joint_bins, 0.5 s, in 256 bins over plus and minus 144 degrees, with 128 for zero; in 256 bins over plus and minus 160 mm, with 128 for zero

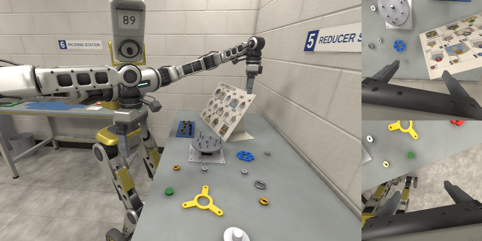R joints 123 63 -109 126 -72 91 38, 340 -240 212, 0 0 -100, 37 -93 0, 110. L joints 114 50 -94 70 -80 108 -140, 500 360 302, 0 0 -100, -34 94 0, 110. Torso joints 380. Base. Camera 736 -545 485, -54 75 -38, 81 59 1

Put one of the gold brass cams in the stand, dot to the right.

118 116 127 128 121 118 123 92 128 128 128 128 128 128 128 255 128 128 128 128
